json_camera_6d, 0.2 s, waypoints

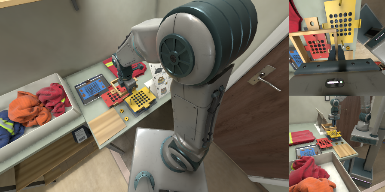R -91 -33 639, 0 54 84, 61 67 -43, 7. Base. Head 6 57. Camera 702, 0 -54 -84
{"arm": {"position": [-0.091, -0.033, 0.639], "rotation": [0.791, -0.517, 0.325, 0.611, 0.666, -0.427], "gripper": 0.007}, "base": [0.000, 0.000, 0.000], "head": [0.099, 1.000]}

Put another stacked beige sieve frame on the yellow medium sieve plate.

{"arm": {"position": [-0.051, -0.025, 0.633], "rotation": [0.787, -0.523, 0.328, 0.617, 0.663, -0.424], "gripper": 0.000}, "base": [0.000, 0.000, 0.000], "head": [0.098, 1.000]}
